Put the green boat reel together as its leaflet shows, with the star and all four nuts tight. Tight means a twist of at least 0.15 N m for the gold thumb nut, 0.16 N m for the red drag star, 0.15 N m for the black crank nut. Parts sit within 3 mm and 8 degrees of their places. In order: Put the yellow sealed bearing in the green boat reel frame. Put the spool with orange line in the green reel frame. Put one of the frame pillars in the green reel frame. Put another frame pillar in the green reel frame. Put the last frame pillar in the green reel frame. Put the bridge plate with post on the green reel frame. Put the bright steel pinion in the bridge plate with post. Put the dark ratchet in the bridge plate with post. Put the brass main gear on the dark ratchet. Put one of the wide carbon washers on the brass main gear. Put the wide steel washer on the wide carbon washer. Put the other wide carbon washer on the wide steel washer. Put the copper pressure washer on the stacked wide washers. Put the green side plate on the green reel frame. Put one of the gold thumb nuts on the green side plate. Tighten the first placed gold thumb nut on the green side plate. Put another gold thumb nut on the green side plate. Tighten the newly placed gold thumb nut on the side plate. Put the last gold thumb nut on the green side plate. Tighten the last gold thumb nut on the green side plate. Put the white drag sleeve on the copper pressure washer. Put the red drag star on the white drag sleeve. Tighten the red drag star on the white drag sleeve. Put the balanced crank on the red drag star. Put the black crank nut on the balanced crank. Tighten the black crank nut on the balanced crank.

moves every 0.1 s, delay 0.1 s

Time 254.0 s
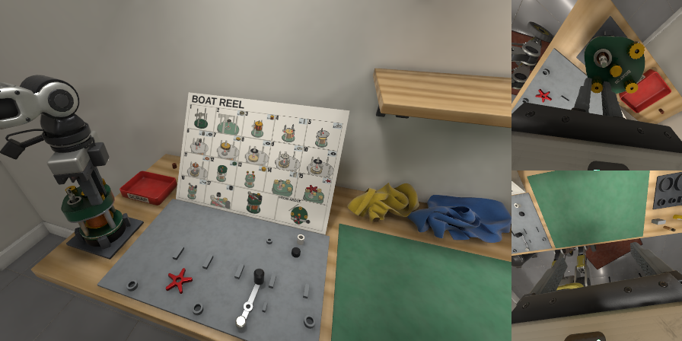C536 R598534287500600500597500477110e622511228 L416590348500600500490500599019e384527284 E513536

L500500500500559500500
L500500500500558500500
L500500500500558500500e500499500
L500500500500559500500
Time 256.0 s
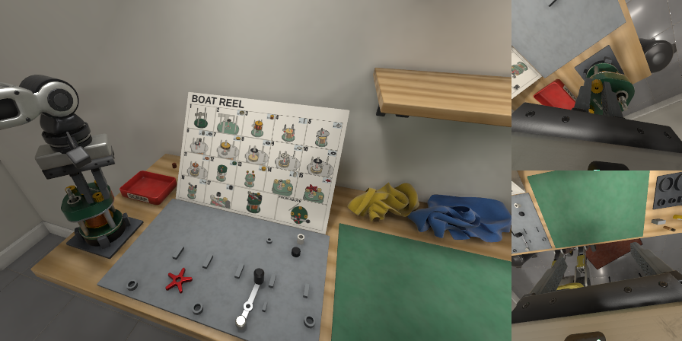C536 R598533287500600500597500477110e622511228 L416590348500600500410500455019e384528284 E513536

L500500500500554500500
L500500500500534500500
L500500500500512500500
hold
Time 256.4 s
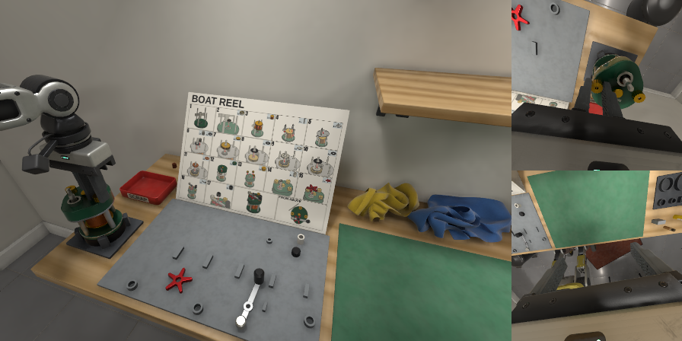C536 R598533287500600500597500477110e622511228 L416590348500600500404500528019e384530284 E513536

hold
L500500500500500500515
L500500500500500500507
hold
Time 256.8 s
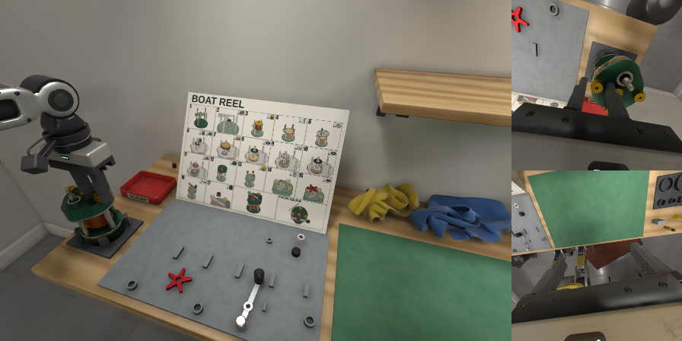C536 R598533287500600500597500477110e622511228 L416590348500600500404500529034e384530284 E513536

hold
L500500500500496500500
L500500500500475500500e500495499
L500500500500453500500
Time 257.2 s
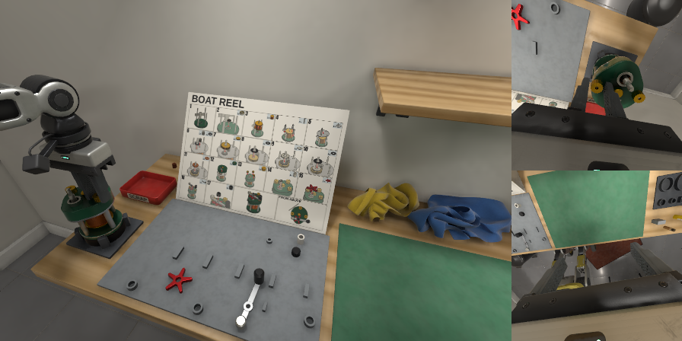C536 R598533287500600500597500477110e622511228 L416590348500600500402500521026e384530284 E513536

L500499500501444500500
L500500500500442500500
L500500500500442500500
L500500500500442500500e501497501
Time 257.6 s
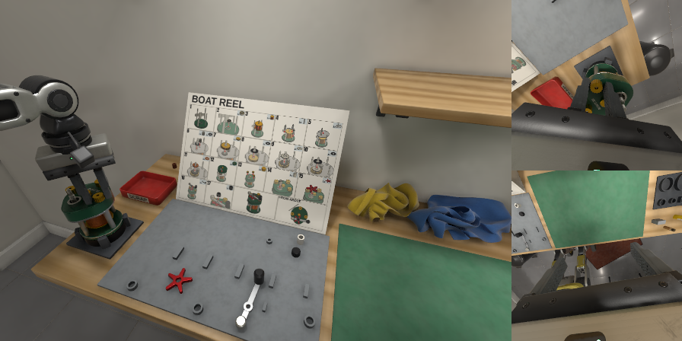C536 R598534287500600500597500477110e623511228 L416591348500600500419500441026e383529283 E513536

L500500500500442500500
L501500501500442500500
L500501500500442500500
L500500500500442500500
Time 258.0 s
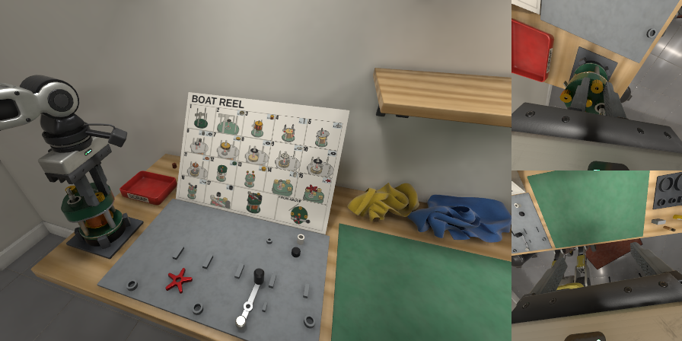C536 R598534287500600500597500477110e622511228 L416590348500600500495500400026e384529284 E513536

L500500499500442500500e500496499
L500500500500442500500
L500499500500442500500
L500500500500442500500
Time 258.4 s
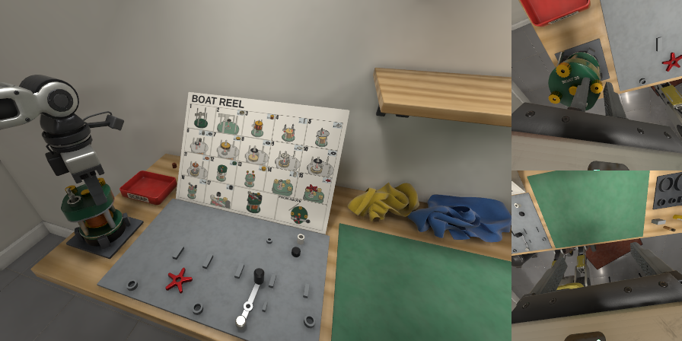C536 R598533287500600500597500477110e622511228 L416590348500600500574500433026e384528284 E513536

L500500500500442500500
L500500500500442499500e500498500
L500500500500442499500
L500500500500446500474
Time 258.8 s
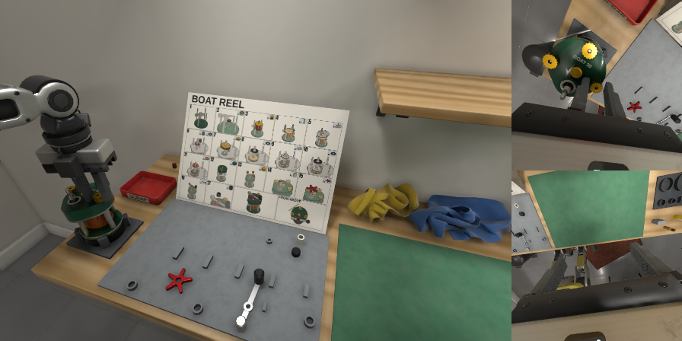C536 R598534287500600500597500477110e622511228 L416591348500600500600500503026e384528284 E513536

L500501499499466500500
L500500500500488500500
hold
L500500500500504500500
